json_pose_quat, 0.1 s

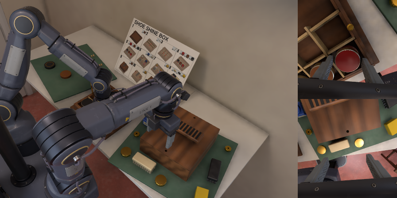R 332 -334 1124, 0 0 -100, -10 -100 0, 80. L 352 -28 948, 0 0 -100, -63 -78 0, 61. Base. Camera -108 -627 1825, 55 44 -71, 66 -75 5
{"right": {"position": [0.332, -0.334, 1.124], "rotation": [0.002, -0.999, 0.049, 0.001], "gripper": 0.080}, "left": {"position": [0.352, -0.028, 0.948], "rotation": [0.001, -0.943, 0.333, 0.000], "gripper": 0.061}, "base": [0.000, 0.000, 0.000]}

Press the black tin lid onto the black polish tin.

{"left": {"position": [0.352, -0.027, 0.957]}}
